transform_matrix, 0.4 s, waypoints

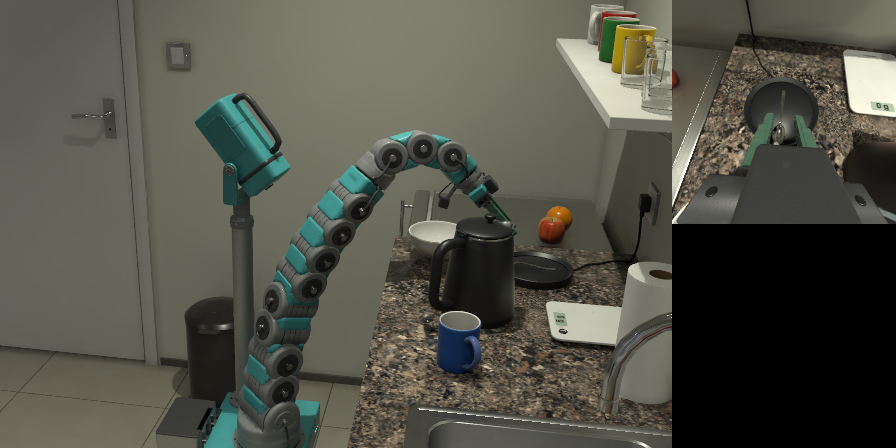R 604 163 1030, 69 4 -73, 3 -100 -2, 30. Camera 451 -1641 1722, -14 92 -37, 99 15 2
matrix: 0.728 0.033 0.685 0.604 0.012 -0.999 0.036 0.163 0.686 -0.017 -0.727 1.030; gripper: 0.030

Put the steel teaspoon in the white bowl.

matrix: 0.811 0.000 0.585 0.668 0.000 -1.000 0.000 0.171 0.585 0.000 -0.811 0.951
